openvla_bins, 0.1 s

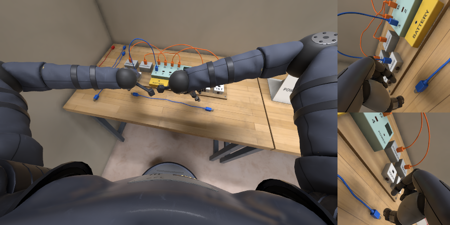R 145 -82 562, 50 52 70, 24 -85 46, 17, tips 15 24 124, 15 69 125, 6 44 74, -10 40 65, -21 38 59. L -199 -142 620, -48 29 83, -27 85 -45, 17, tips 15 -24 125, 15 -69 125, 7 -43 74, -10 -40 66, -21 -39 60. Base. Camera 1298, 0 -51 -86

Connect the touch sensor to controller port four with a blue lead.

139 135 132 123 140 124 45 128 128 128 128 128 128 128 128 128 128 128 128 128 128 128 132 131 130 130 116 133 44 128 128 128 128 128 128 128 128 128 128 128 128 128 128 128 128 128 128
